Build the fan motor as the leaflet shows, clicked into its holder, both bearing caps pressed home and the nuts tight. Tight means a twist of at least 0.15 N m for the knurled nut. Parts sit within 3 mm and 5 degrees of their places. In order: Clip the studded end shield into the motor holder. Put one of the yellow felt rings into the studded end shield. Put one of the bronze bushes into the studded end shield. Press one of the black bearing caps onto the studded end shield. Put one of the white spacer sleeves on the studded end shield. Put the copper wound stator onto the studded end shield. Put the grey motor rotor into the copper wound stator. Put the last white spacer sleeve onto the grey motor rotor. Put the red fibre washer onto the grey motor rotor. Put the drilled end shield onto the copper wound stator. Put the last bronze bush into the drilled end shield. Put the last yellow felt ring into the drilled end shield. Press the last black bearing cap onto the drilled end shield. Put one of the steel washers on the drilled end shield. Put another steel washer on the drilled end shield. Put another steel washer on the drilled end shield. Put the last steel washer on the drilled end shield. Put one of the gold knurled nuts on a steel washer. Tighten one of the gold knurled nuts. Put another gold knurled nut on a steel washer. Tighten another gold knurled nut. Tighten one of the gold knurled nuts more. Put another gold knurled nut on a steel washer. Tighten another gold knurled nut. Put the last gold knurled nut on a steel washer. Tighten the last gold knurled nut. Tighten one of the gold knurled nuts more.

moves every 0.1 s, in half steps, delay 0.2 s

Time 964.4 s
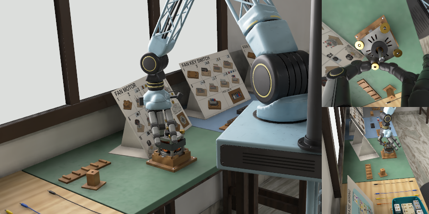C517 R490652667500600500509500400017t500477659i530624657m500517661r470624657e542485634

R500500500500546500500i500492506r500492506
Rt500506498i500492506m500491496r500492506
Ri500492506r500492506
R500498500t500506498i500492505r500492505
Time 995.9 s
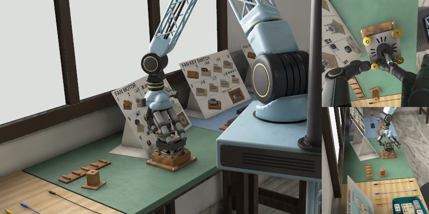C517 R490653667499600500554500416017t500477658i530624658m500517660r470623658e549488640

R500498500500550500500t500506498i500492506m500491496r500492506
R500498500500572500500i500492506r500492506
R500498500500580500500i500492505r500492505
R500498500500580500500i500492505m500491496r500492505e460490470
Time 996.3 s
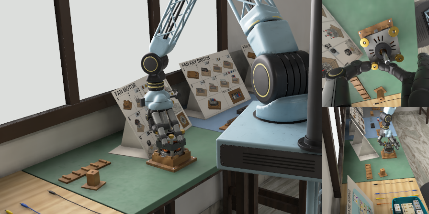C517 R490653667499600500532500405014t500479657i530614666m500516659r470613666e545486637

R500498500499580498500i500492505r500492505
R500498500499560498500i500492505r500492505
R500498500500528500500
hold
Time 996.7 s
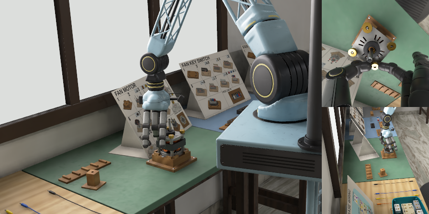C517 R490653667500600500473500404014t500479657i530604672m500516660r470604672e538484632

hold
Rt500504498m500493497r500499500
R500500500500500500500t500501499m500497499r500500499
Rt500499500i500501500m500501500r500501500
hold
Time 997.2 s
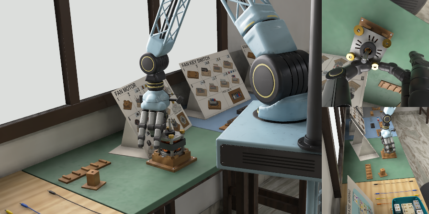C517 R490653667500600500467500406015t500479657i530600675m500517660r470599675e538484632

Rt500499500
Rt500499500i500499500m500501500
Rt500497500m500503500
Rt500495500m500504500
Rt500497500i500502499r500501499
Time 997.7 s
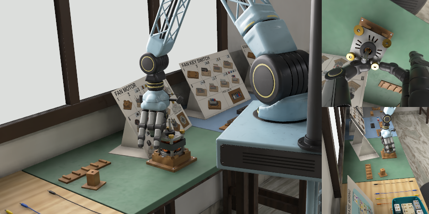C517 R490653667500600500467500406019t500477657i530599675m500519660r470600675e538484632

Rt500499500i500513492r500511493
R500500500500494500500i500518488r500517489
R500498500500466500500i500517488r500518487
R500498500500436500500i500512491
